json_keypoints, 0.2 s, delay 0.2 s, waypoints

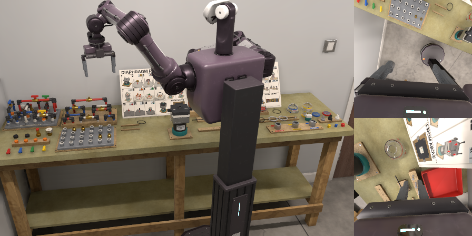R 591 -135 121, 0 0 -100, 86 -50 0, 24. L 314 467 496, 0 0 -100, 0 -100 0, 110. Base. Camera -1135 756 1064, 80 -36 -49, -41 -91 0
{"right": {"points": [591.2, -134.8, 241.4, 571.9, -123.4, 121.4, 610.1, -145.6, 121.3]}, "left": {"points": [313.9, 467.4, 616.4, 313.7, 402.1, 496.6, 313.7, 532.1, 496.3]}, "base": [0.0, 0.0, 0.000]}

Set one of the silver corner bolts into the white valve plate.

{"right": {"points": [591.1, -134.8, 233.4, 571.9, -123.4, 113.4, 610.2, -145.6, 113.3]}, "left": {"points": [314.5, 466.2, 616.6, 314.4, 401.1, 496.7, 314.4, 531.1, 496.5]}, "base": [-0.2, 0.7, 0.001]}
